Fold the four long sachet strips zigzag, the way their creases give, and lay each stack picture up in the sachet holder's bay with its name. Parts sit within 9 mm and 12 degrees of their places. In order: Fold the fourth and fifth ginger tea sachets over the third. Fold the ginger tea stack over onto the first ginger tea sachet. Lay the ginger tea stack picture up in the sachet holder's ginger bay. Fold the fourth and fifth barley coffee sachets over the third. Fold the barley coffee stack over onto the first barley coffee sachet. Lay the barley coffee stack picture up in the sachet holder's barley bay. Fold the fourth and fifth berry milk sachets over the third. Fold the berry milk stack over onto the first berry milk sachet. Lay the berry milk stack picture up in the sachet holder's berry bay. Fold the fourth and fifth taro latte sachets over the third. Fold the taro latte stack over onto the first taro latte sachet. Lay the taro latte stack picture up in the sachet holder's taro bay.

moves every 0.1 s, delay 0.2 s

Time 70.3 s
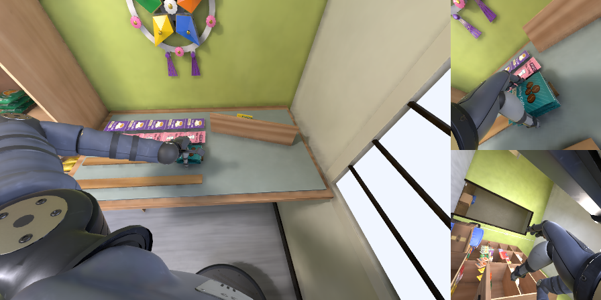C548 R447657240413501550453467418096t515488623i521606624m504606625r487607622l472604602e566633204 L458642371500598519499519402091t515506624i521399626m504401625r487401622l472404607e389561315 E526549

Lt501466502i500516503m500505501
Lt502460499i499519503m500508500
Li499520503
Lt503461498i498523503m500505500r500501500l500501501
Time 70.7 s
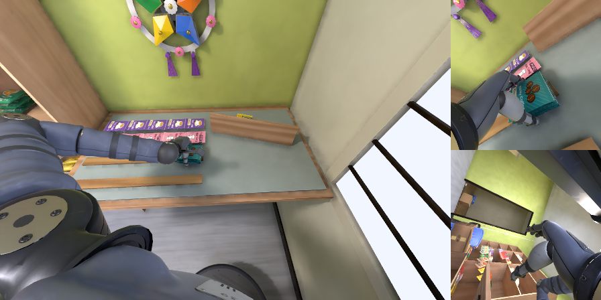C548 R447657240413501550453467418096t515488623i521606624m504606625r487607622l472604602e566633204 L458642370500598519499519402087t514503625i521399626m504403626r487403622l472402606e389561315 E526549

Lt504461498
Lm500504500
hold
hold
hold
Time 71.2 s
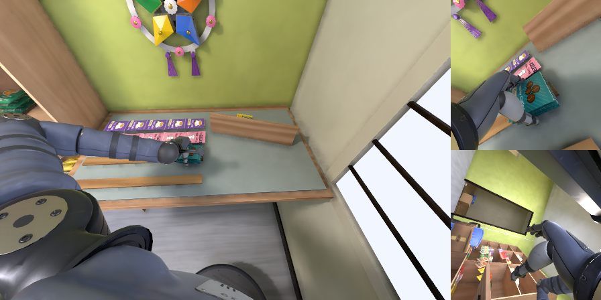C548 R447657240413501550453467418096t515488623i521606624m504606625r487607622l472604602e566633204 L458642371500598519499519402084t514502625i521400626m504408626r487403622l473404607e389561315 E526549

L501499500
L501497500i499521503
L501494500
L500490500
L500486500
L500483500
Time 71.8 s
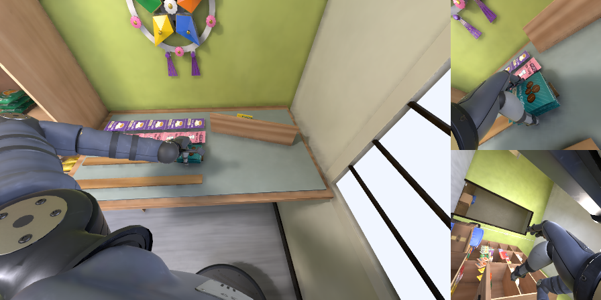C548 R447657240413501550453467418096t515488623i521606624m504606625r487607622l472604602e566633204 L458641370500598519499519402084t514503625i521400626m504408626r487403622l473404607e389560314 E526549

L500483500
L500485499
L501488499
L500493500
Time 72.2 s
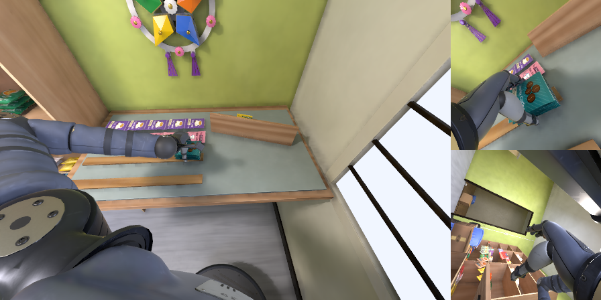C548 R447657240413501550453467418096t515488623i521606624m504606625r487607622l472604602e566633204 L458635371500598519500519402084t514503625i521400626m504408626r487403622l473404607e387559313 E526549

hold
hold
hold
L505499499
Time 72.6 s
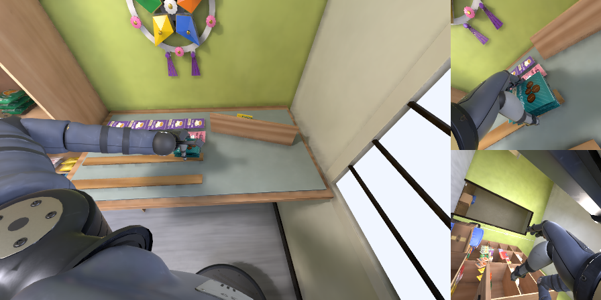C548 R447657240413501550453467418096t515488623i521606624m504606625r487607622l472604602e566633204 L458631370500598519499519402084t514503625i521400626m504408626r487403622l473404607e386558312 E526549

L510497498t504461498i498522503
L519495496500502500500
L527494494500505500500
L534493493500510500500
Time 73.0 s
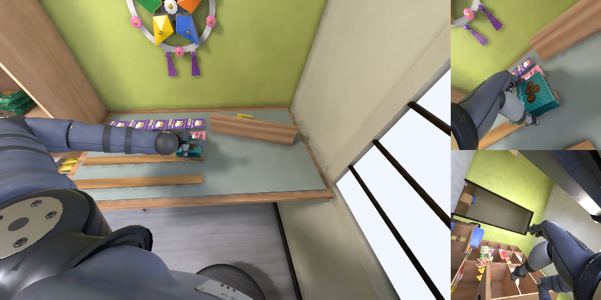C548 R447657240413501550453467418096t515488623i521606624m504606625r487607622l472604602e566633204 L461630370500598519499519402084t515503625i521400626m504408626r487403622l473404607e387558313 E526549

L538491492500515500500e514500514
L536491493500517500500e511496512
L531492493500518500500
L529493494500519500500
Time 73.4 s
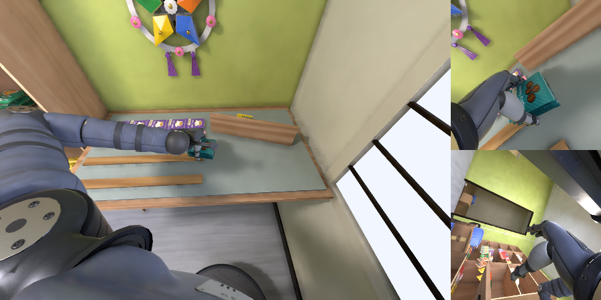C548 R447657240413501550453467418096t515488623i521606624m504606625r487607622l472604602e566633204 L474628367503598519485519403084t515503625i520400626m504408626r487403622l473404607e393559319 E526549

L529493494500519499500
L529493494500518499500
L529493494500518500500
L529493495500519500500
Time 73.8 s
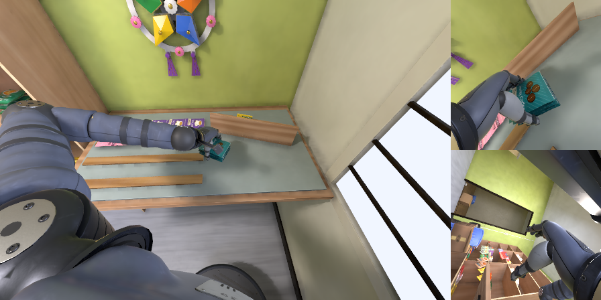C548 R447657240413501550453467418096t515488623i521606624m504606625r487607622l472604602e566633204 L489624364509598517456519412084t515503625i520400626m504408626r487403622l473404607e396558322 E526549

L529493494500519499500t502461498i500522503m501502500
L528493494500518499500e513494510
L529492494500518499500e517491512
L529493495500518500500e516491512
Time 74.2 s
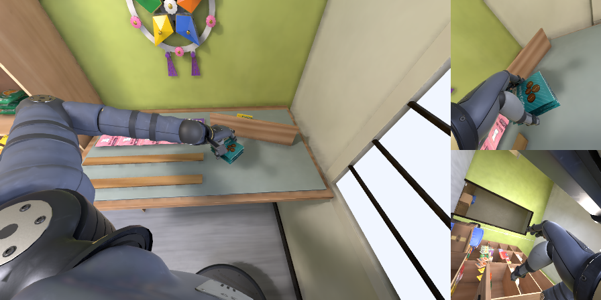C548 R447657240413501550453467418096t515488623i521606624m504606625r487607622l472604602e566633204 L500622362512598514436519426084t515503625i520400626m504408626r487403622l473404607e401557326 E526549

L529493494500519500500e519489513
Re499500500 L529493494500519500500e521487512
L529493495500518499500e523485512
L529493494500518499500e526482512
